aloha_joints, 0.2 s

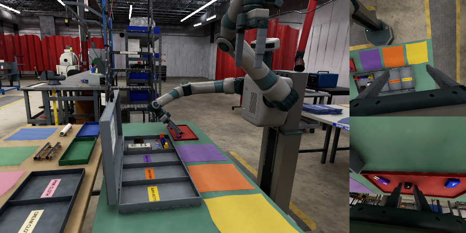R joints 81 40 -99 76 -59 104 47, 519 -258 25, -69 14 -71, -19 -98 0, 40. L joints 130 -6 74 76 53 114 96, 459 562 526, 0 0 -100, 0 100 0, 128. Torso joints 659. Base. Camera 862 1320 537, -19 -95 -24, -98 19 2
[2.271, -0.101, 1.293, 1.318, 0.923, 1.985, 1.674, 1.00, 1.414, 0.695, -1.729, 1.325, -1.038, 1.818, 0.816, 0.31, 0.659, 0.000, 0.000, 0.000]

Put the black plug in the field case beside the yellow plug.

[2.271, -0.101, 1.293, 1.318, 0.923, 1.985, 1.674, 1.00, 1.409, 0.691, -1.730, 1.318, -1.041, 1.817, 0.813, 0.32, 0.659, 0.000, 0.000, 0.000]
